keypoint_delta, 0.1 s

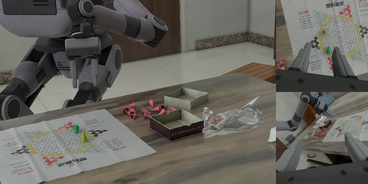R -539 300 1465, 88 7 -46, -46 34 -82, 94. L -167 377 1216, 2 89 -45, -100 0 -5, 46. Camera 522, -2 32 95, 100 6 0

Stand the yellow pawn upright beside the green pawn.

done
